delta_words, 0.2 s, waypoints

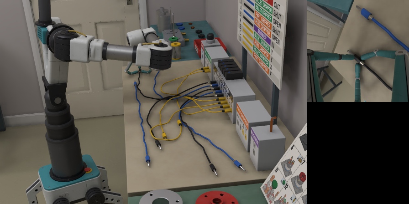R -129 889 2133, 0 85 53, 1 53 -85, 21, tips 0 -18 166, 15 8 166, -15 8 166. Base. Camera 877, -3 45 89, 100 6 0

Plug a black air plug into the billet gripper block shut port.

R down 4 open 4t500501501i500500502m499501502 B500500500
